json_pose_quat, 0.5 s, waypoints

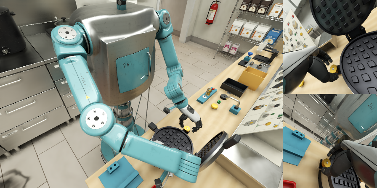R 441 -156 893, -6 3 -100, -95 30 7, 41, tips 15 19 124, 21 74 125, 4 74 125. L 447 82 895, 7 2 -100, -93 -36 -7, 40, tips 15 -19 124, 21 -74 125, 4 -74 125. Base. Camera 578 -393 1495, -53 52 -67, 68 73 4
{"right": {"position": [0.441, -0.156, 0.893], "rotation": [0.018, 0.591, -0.806, -0.030], "gripper": 0.041, "thumb": [0.015, 0.019, 0.124], "index": [0.021, 0.074, 0.125], "middle": [0.004, 0.074, 0.125]}, "left": {"position": [0.447, 0.082, 0.895], "rotation": [0.026, -0.825, 0.564, -0.022], "gripper": 0.040, "thumb": [0.015, -0.019, 0.124], "index": [0.021, -0.074, 0.125], "middle": [0.004, -0.074, 0.125]}, "base": [0.000, 0.000, 0.000]}

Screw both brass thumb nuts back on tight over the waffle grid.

{"right": {"position": [0.442, -0.157, 0.889], "rotation": [0.026, 0.701, -0.712, -0.023]}, "left": {"position": [0.446, 0.082, 0.891], "rotation": [0.033, -0.895, 0.444, -0.016], "thumb": [0.016, -0.019, 0.124]}}
